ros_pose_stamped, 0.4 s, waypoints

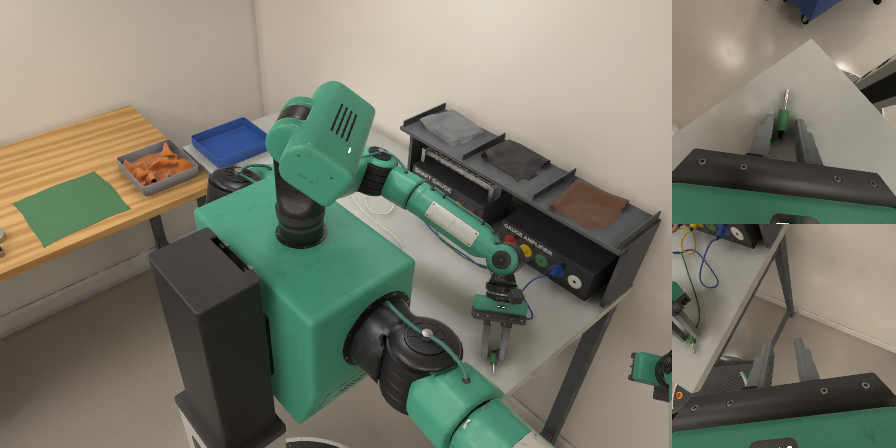R 496 -441 1009, 48 33 -81, 55 -83 -1, 26. L 432 -171 858, -46 -38 -80, -65 76 1, 26. Base. Camera -343 -571 1891, 49 59 -64, 77 -64 0
right_pose: {position: {x: 0.4960, y: -0.4409, z: 1.0089}, orientation: {x: -0.911, y: -0.273, z: -0.293, w: 0.095}}
right_gripper: {position: 0.0263}
left_pose: {position: {x: 0.4322, y: -0.1706, z: 0.8577}, orientation: {x: 0.330, y: -0.890, z: 0.103, w: 0.296}}
left_gripper: {position: 0.0262}
base: {forward: 0.0000, left: 0.0000, turn_left: 0.000}

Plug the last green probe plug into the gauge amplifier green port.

right_pose: {position: {x: 0.4960, y: -0.4409, z: 1.0089}, orientation: {x: -0.912, y: -0.271, z: -0.293, w: 0.093}}
left_pose: {position: {x: 0.4313, y: -0.1718, z: 0.8566}, orientation: {x: 0.328, y: -0.891, z: 0.104, w: 0.296}}
left_gripper: {position: 0.0152}
base: {forward: 0.0000, left: 0.0003, turn_left: 0.000}
